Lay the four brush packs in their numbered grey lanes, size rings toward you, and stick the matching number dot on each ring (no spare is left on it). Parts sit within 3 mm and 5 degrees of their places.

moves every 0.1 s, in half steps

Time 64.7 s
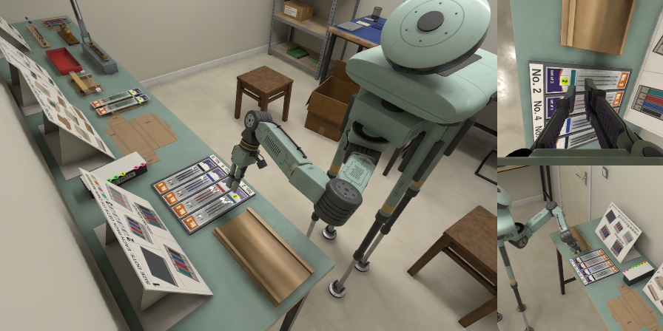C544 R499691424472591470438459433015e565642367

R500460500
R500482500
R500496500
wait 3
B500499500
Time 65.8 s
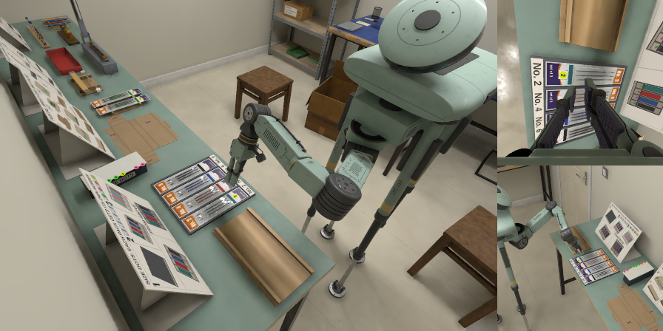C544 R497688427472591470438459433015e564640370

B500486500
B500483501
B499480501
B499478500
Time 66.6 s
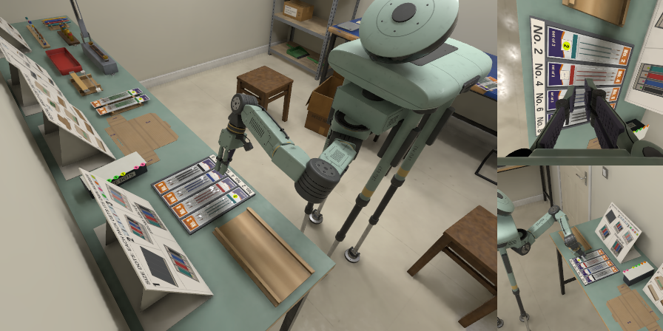C544 R486688441472591470438459433015e553640384

B499467501
B499465500
B500464500
B500462501
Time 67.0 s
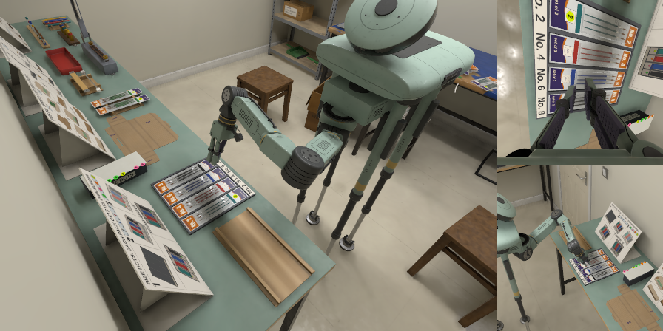C544 R478688453472591470439459433015e544640396

B500462501
B499460501
B499458500
B499457500
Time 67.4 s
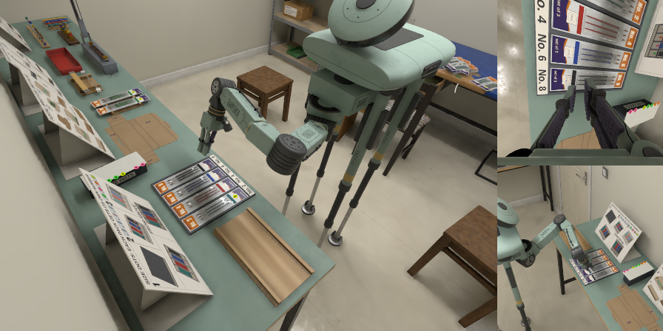C544 R467688466472591470439459432015e534640410

B500457501
B500456501
B499455501
B499454501
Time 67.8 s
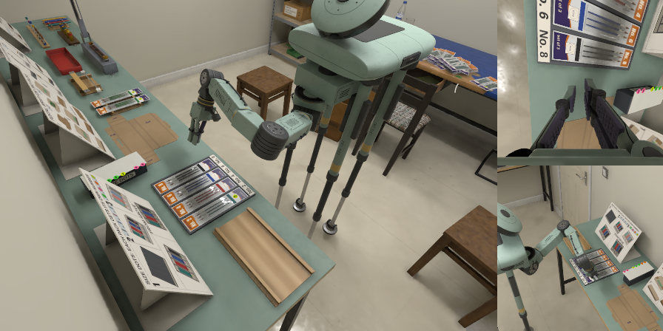C544 R456688481472591470439459432015e523640425

B499455501
B500454501
B500455500
B499454500
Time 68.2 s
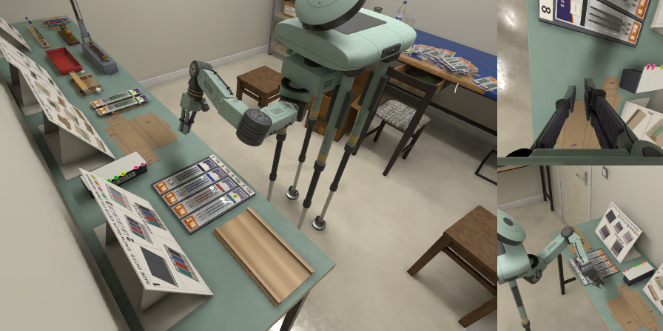C544 R444688496473591470439459432015e511640441

B499454501
B499454501
B500456501
B500458501
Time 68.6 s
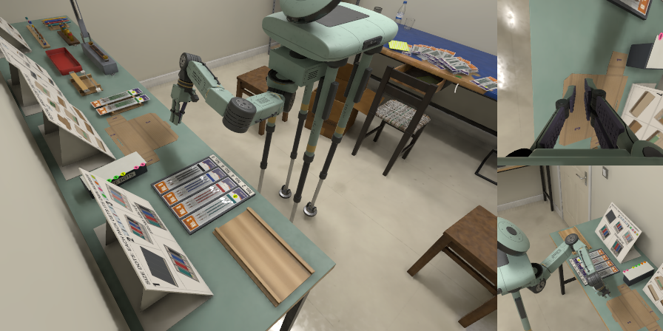C544 R432688512473591470439459432015e499640456

B499458501
B499459500
B499460500
B500462501
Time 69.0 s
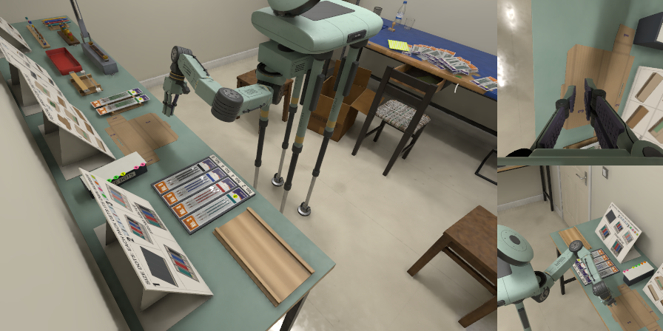C544 R421688526473591470439459432015e488640471

B500463501
B500464501
B499466500
B499467500
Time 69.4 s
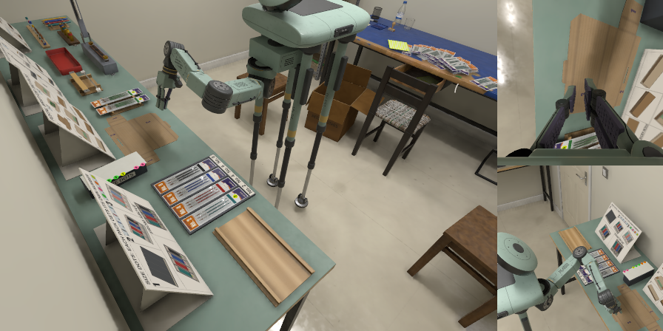C544 R411688538473591469439459432015e479640483

B499469501
B500472501
B500474500
B500476500
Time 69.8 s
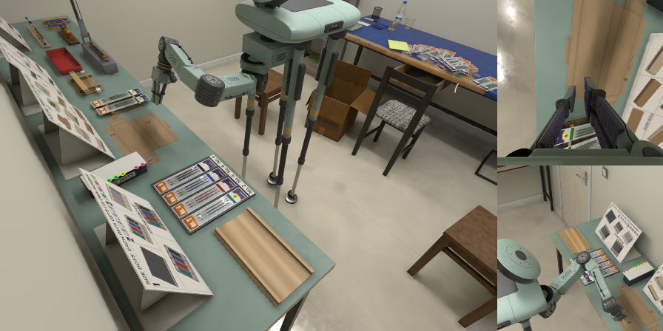C544 R404688548473591469439459432015e472640492

B500478500
B500481500
B499483501
B499485501
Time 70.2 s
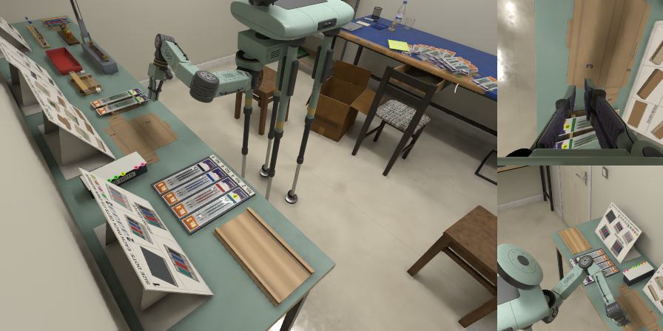C544 R399688555473591469440459432015e466640499

B500488500
B500491500
B500494500
B500496500
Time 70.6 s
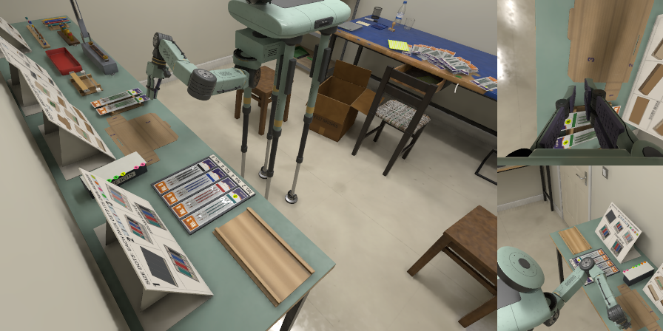C544 R396688558473591469440459432015e464640502

hold
hold
hold
hold
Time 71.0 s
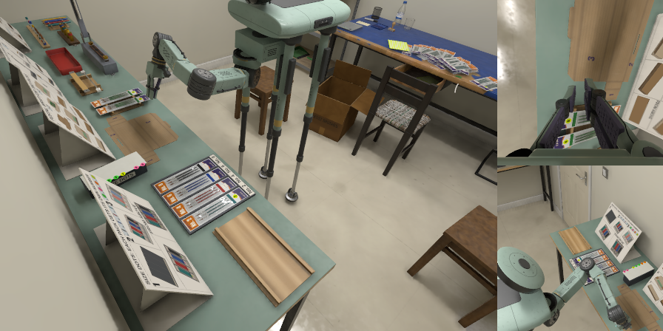C544 R396688558473591469440459432015e464640503

hold
R502494482498508498540
R503490460494516496540
R505490432490526494540
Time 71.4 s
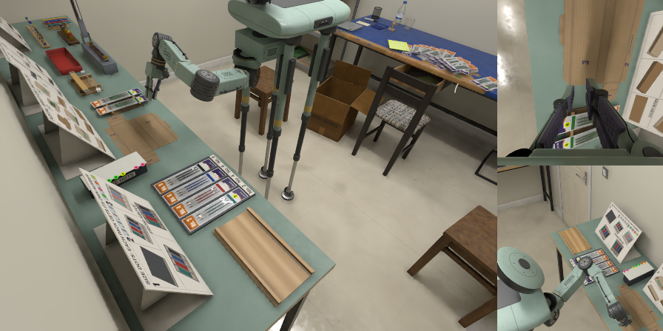C544 R396686552472591469433458438023e467640501

R506490412488534492540
R508490398486538490540e579508468
R508488392484540490540e583506472
R508488392482542490540e579508476
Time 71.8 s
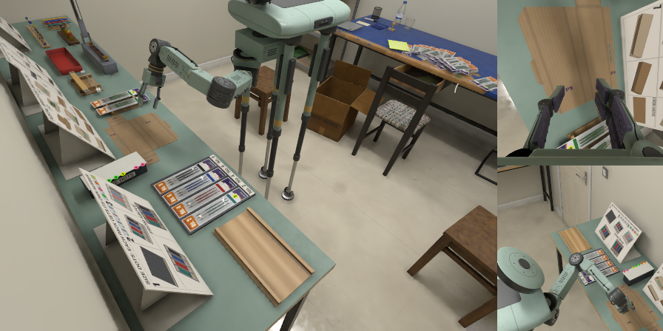C544 R398684530470590468416459465058e483642494

R508490388482542490540e576512480
R508496392484540488540e568512485
R508498392482540488539
R508498390482540490500
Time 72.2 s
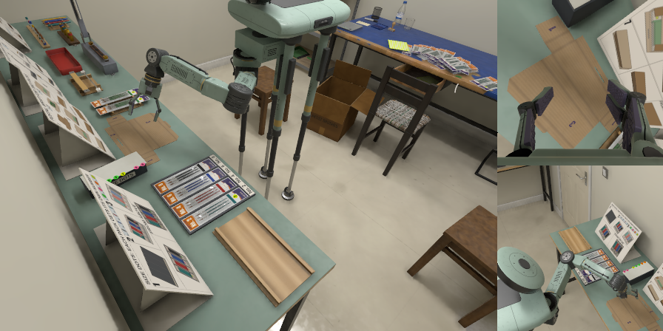C544 R399683506468588466406465498094e498645490

R508498392482540490500
R508498392482540488500e546508497
R508496394482540488500e540504499
R508494390480540490500e534504501
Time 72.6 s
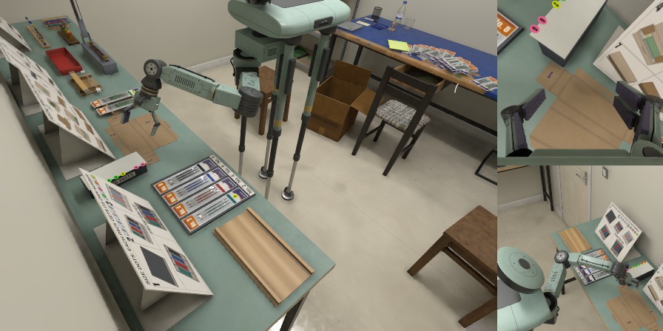C544 R401682482465587465408475530110e508648489

R508496390480540490500
R508494390478540488500
R508492392478540488500
R506496398480538488500e506504498
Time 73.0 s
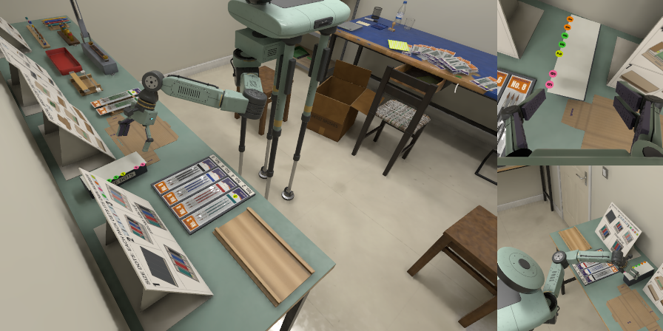C544 R402681459462585464420490558110e513650489

R504504410482534490500e502504498
R497520438486526494500
R491536466490516496500
R490534484494508498500
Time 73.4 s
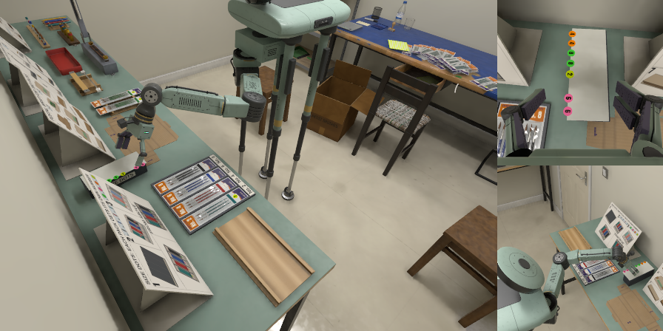C544 R402686446461584463430499572110e512653488

R492524494
R496510498498502500500
hold
hold
hold
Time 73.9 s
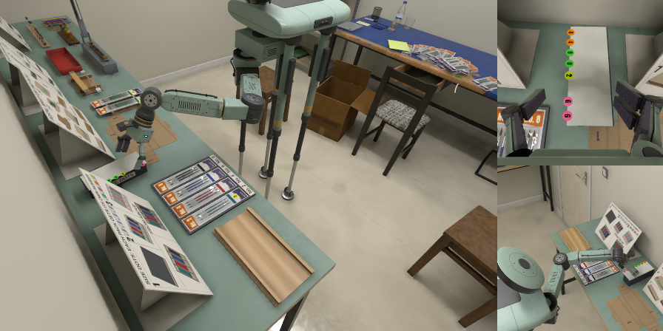C544 R401688446460584463431500573111e512655488

hold
R492504512
R484510520
R480518514
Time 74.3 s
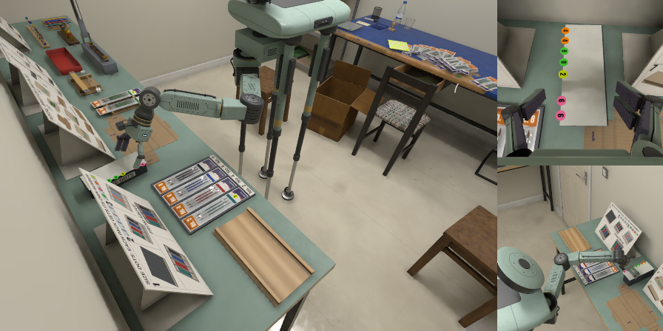C544 R399690449460584463431500573110e511655488

R482524500
R484530492
R484532488
R486528488e490506500
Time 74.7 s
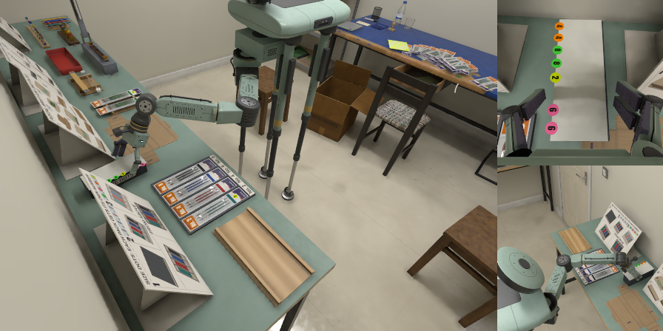C544 R395696447460584463431500573110e507658488

R488524488e490506500
R490520492
R490516496
R494510498
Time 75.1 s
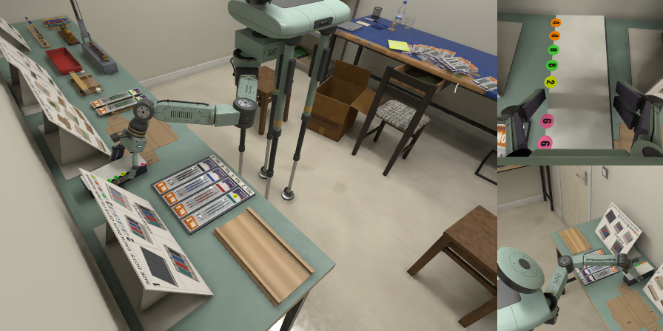C544 R393700445460584463431500573111e505660488

hold
hold
R500498500500500500460
hold
R500500500
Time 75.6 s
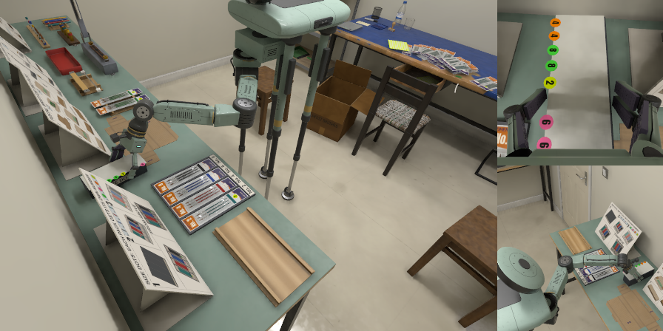C544 R393700445460584463431500573105e505660488

hold
hold
hold
hold
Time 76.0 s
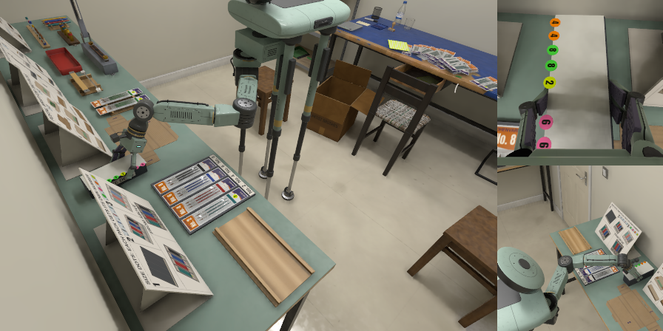C544 R393700445460584463431500573087e505660488

hold
hold
hold
R500484500
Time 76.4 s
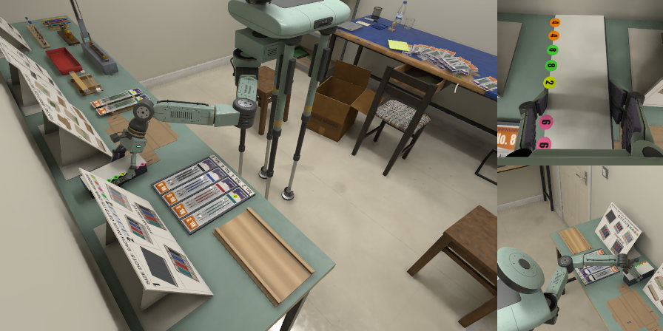C544 R393700445460584463431500573087e505660488

R500470500500496500500
R500468502500486500500
R502470502498474502500
R502480504496466504500
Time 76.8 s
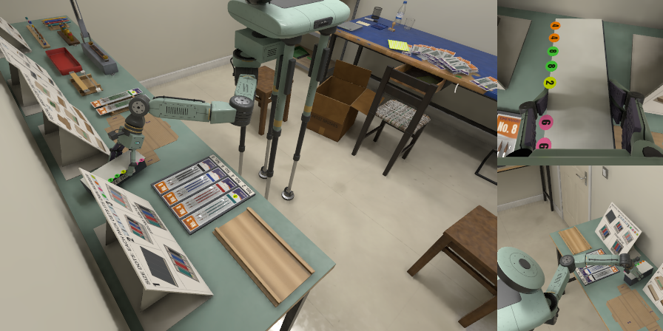C544 R393697445467585459422500563087e502658488

R504478504496462502500
R502480504498462502500e470478503
R502482502496462500500e466478505
R500488502498464500500e466484507
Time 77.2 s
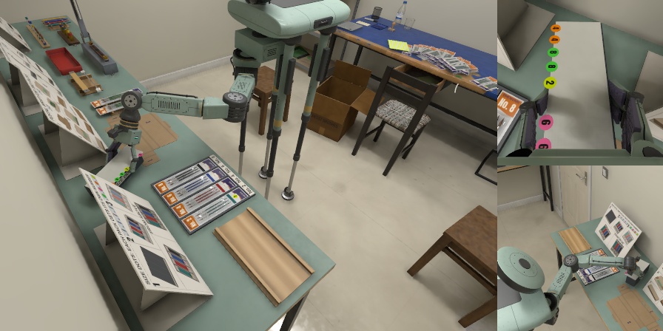C544 R392696446479584451408500538087e495654489

R500488502498462500500e460486507
R500490502498462500500e462488509
R502490500496460500500e456490509
R502490498498460498500e452492513
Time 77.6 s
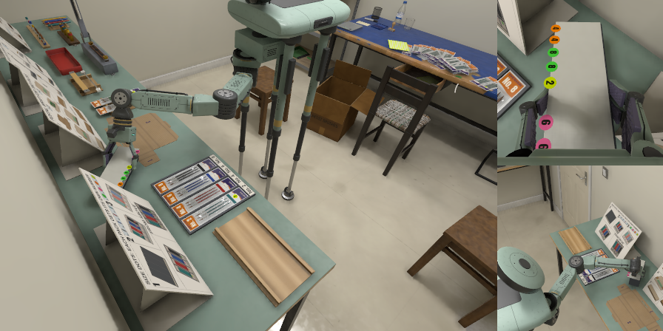C544 R392696446494584447401500511087e486653491

R500490498498462500500e452492513
R500490498498462500500e452494515
R502490498498464498500e454494517
R502492498498470498500e458498515
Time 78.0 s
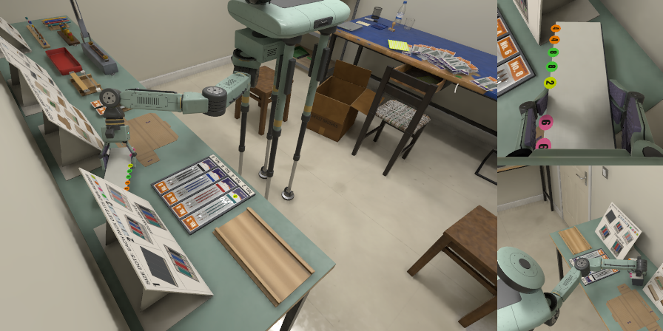C544 R391696445508585447401499485087e476652494

R502496500498476498500e468502511
R504504500498484498500
R504512502
R504514502
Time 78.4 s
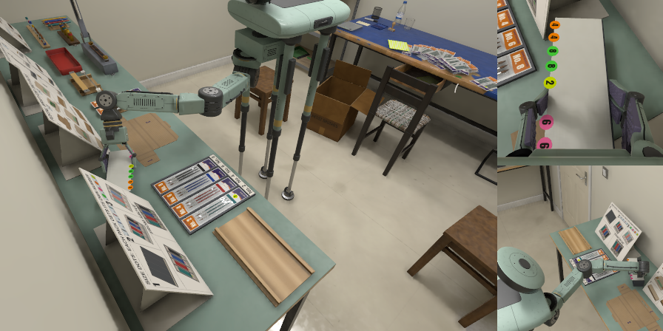C544 R391699445512584447403499476087e472654495

R504508500
hold
R504508498500498498523
hold
